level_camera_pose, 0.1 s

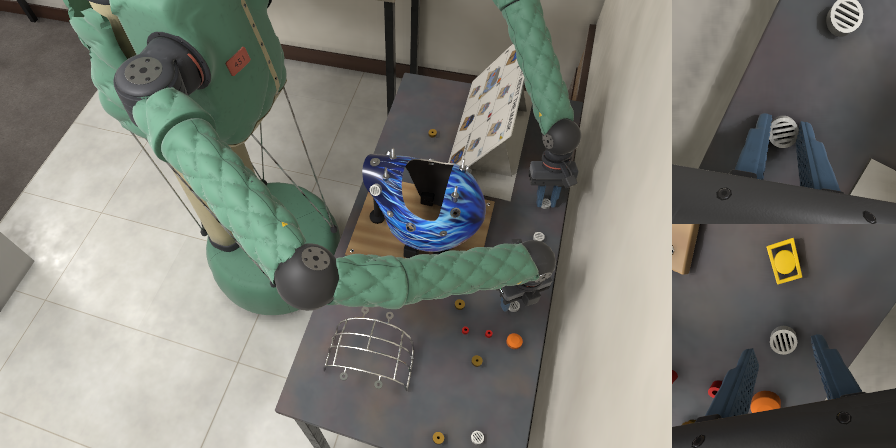R 310 1287 554, 0 100 0, 95 0 32, 50. L 441 1308 850, -2 96 -28, -100 0 8, 24. Base. Camera 2044, -8 85 53, 100 10 0
R578822389500600500595500532050 L610827462498596472400500508024 B500500500

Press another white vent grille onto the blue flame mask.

L610825462498596472400500508000
